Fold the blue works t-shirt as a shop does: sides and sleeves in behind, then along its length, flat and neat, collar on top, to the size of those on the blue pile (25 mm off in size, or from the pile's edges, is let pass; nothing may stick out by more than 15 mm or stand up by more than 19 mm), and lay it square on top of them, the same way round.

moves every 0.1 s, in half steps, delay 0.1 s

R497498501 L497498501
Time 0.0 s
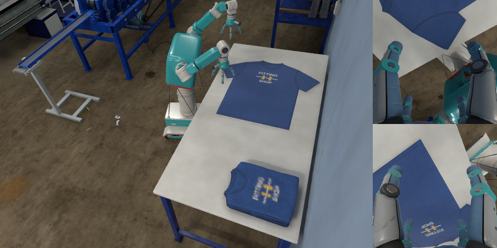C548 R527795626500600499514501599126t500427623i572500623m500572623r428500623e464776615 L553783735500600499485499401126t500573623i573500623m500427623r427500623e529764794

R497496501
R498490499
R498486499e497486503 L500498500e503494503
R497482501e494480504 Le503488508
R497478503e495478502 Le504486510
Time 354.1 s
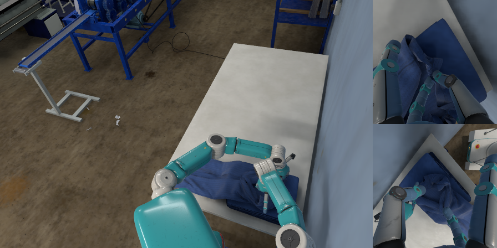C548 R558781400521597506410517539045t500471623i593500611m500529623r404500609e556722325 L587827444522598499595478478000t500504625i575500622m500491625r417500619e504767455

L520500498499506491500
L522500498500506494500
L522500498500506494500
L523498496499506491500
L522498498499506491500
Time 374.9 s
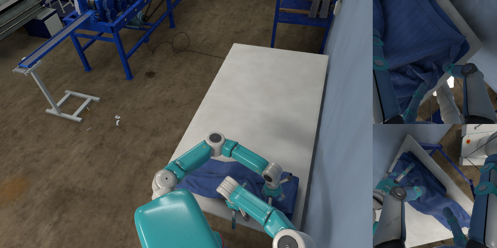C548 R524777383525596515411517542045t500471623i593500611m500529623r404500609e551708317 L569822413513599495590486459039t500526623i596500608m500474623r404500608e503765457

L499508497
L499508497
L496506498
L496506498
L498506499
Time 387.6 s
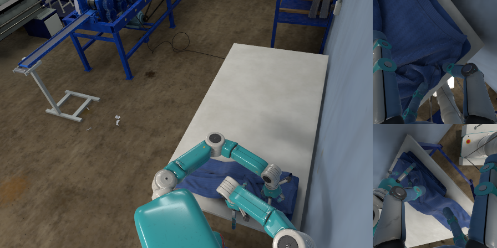C548 R524777383525596515411517542045t500471623i593500611m500529623r404500609e551708317 L569823413513599495590486459039t500526623i592500612m500474623r405500610e503765457

hold
L499498497
L499502497
L497508497
L496508498
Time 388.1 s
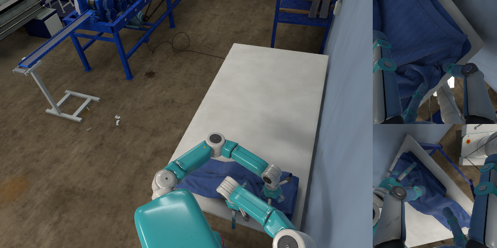C548 R524777383525596515411517542045t500471623i593500611m500529623r404500609e551708317 L569824413513599495590486459040t500526623i592500612m500474623r404500608e503766457

L496508498
L499508497
L499508497
L498506499
L496508498498500499500
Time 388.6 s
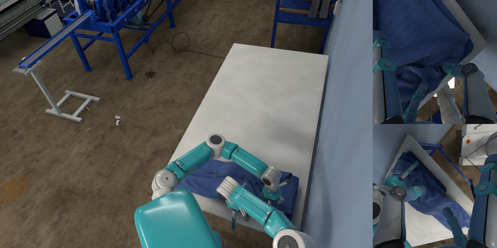C548 R524777383525596515411517542045t500471623i593500611m500529623r404500609e551708317 L569827412513599495590486459040t500526623i592500612m500474623r404500608e503767456

L497508497
L497506497
L499506497
L499508497
L497508497
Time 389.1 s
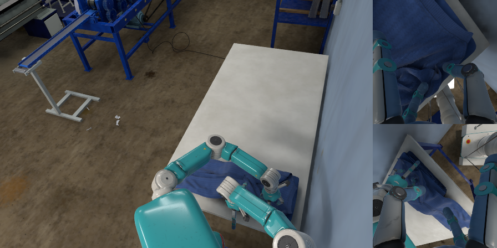C548 R524777383525596515411517542045t500471623i593500611m500529623r404500609e551708317 L568830412513599494590486459040t500526623i592500612m500474623r404500608e503769456

L497508497
L497506497
L498506499
L498508499
L498508499
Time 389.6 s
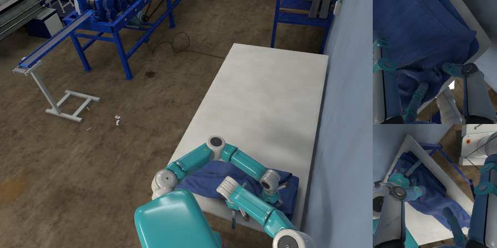C548 R524777383525596515411517542045t500471623i593500611m500529623r404500609e551708317 L568833411513599494590486459040t500526623i592500612m500474623r404500608e503771456

L498506499
L500506500
L500506500
L498506499
L498506499
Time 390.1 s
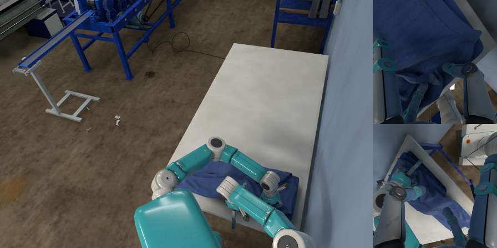C548 R524777383525596515411517542045t500471623i593500611m500529623r404500609e551708317 L568836411513599494590486459039t500526623i592500612m500474623r404500608e503772455

L498506499
hold
hold
Lt500498500m500502500
Lt500495500m500504500
hold
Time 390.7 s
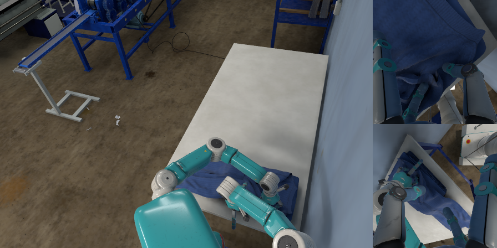C548 R524777383525596515411517542045t500471623i593500611m500529623r404500609e551708317 L568837411513599494590486459037t500525623i592500612m500475623r404500608e503773455

Lt500495500m500504500
Lt500495500m500504500
Lt500495500m500504500
Lt500495500m500504500
Lt500495500m500504500
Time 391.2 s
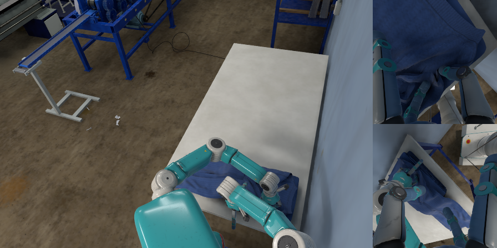C548 R524777383525596515411517542045t500471623i593500611m500529623r404500609e551708317 L568837411513599494590486459024t500517623i592500612m500480623r404500608e503773455

Lt500495500m500504500
Lt500495500m500505500
Lt500495500m500505500
Lt500495500m500505500
Lt500495500m500505500
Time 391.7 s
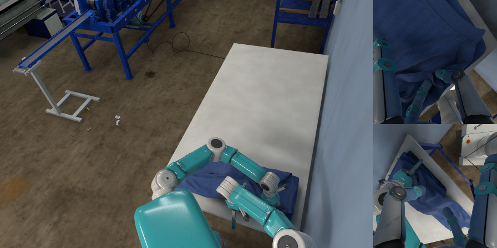C548 R524777383525596515411517542045t500471623i593500611m500529623r404500609e551708317 L568837411513599494590486459011t500510623i592500612m500486623r404500608e503773455

Lt500495500m500505500
Lt500495500m500506500
Lt500494500m500506500
Lt500494499m500507499
Lm500505498
